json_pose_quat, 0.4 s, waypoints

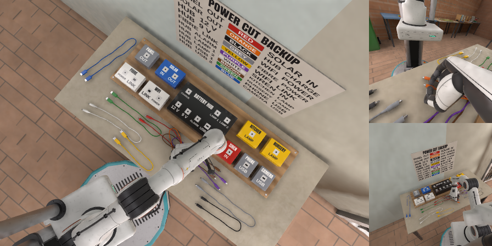R 495 17 8, -22 -36 -91, -85 52 0, 0, tips 25 52 154, 27 78 157, 9 64 92, -14 59 82, -30 58 74. Base. Camera 529 49 1277, 7 13 -99, 86 -51 0
{"arm": {"position": [0.495, 0.017, 0.008], "rotation": [0.190, 0.477, -0.852, 0.104], "gripper": 0.000, "thumb": [0.025, 0.052, 0.154], "index": [0.027, 0.078, 0.157], "middle": [0.009, 0.064, 0.092], "ring": [-0.014, 0.059, 0.082], "little": [-0.030, 0.058, 0.074]}, "base": [0.000, 0.000, 0.000]}

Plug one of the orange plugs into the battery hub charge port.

{"arm": {"position": [0.495, 0.019, 0.026], "thumb": [0.025, 0.056, 0.152], "index": [0.027, 0.074, 0.155], "ring": [-0.015, 0.060, 0.082]}}
